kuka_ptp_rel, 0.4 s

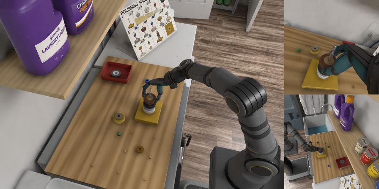R joints 10 26 -41 104 76 53 -63, 482 -226 128, 17 41 -89, 93 -36 1, 50, tips 14 9 104, 20 72 106, 5 72 105. Torso joints 539. Base. Camera 391 407 902, 13 -63 -76, -97 -23 3

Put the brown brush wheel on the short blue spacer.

PTP_REL {A1 -0.41, A2 -0.64, A3 -0.17, A4 0.65, A5 0.10, A6 -0.96, A7 0.51}
GRIP(48.7)
SET_thumb({thumb_x -1.1, thumb_y -17.7, thumb_z 2.6})
SET_index({index_x 0.5, index_y 8.9, index_z 0.2})
SET_middle({middle_x -0.1, middle_y 9.4, middle_z 1.3})
